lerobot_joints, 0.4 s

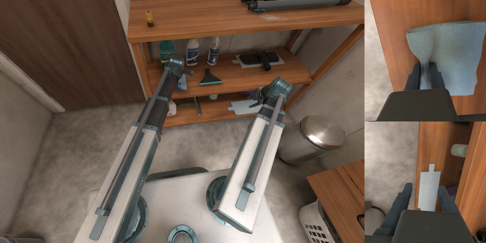R joints 40 40 40 17 -71 -133, 517 -483 513, 43 0 -90, 90 0 43, 44. L joints -23 110 124 -7 -73 114, 710 -75 503, 32 0 -95, 95 1 32, 15. Torso joints 239. Camera 28 -11 1176, 53 -8 -85, -15 -99 0
{"right_j1.pos": 40.4, "right_j2.pos": 40.2, "right_j3.pos": 40.2, "right_j4.pos": 16.8, "right_j5.pos": -70.9, "right_j6.pos": -133.2, "right_grip.pos": 55, "left_j1.pos": -22.7, "left_j2.pos": 109.6, "left_j3.pos": 124.2, "left_j4.pos": -7.3, "left_j5.pos": -73.0, "left_j6.pos": 114.2, "left_grip.pos": 18, "t1.pos": 239.0}

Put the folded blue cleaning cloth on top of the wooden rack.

{"right_j1.pos": 40.4, "right_j2.pos": 40.2, "right_j3.pos": 40.2, "right_j4.pos": 16.7, "right_j5.pos": -71.0, "right_j6.pos": -133.2, "right_grip.pos": 55, "left_j1.pos": -22.7, "left_j2.pos": 109.6, "left_j3.pos": 124.1, "left_j4.pos": -7.5, "left_j5.pos": -72.7, "left_j6.pos": 114.2, "left_grip.pos": 19, "t1.pos": 238.9}
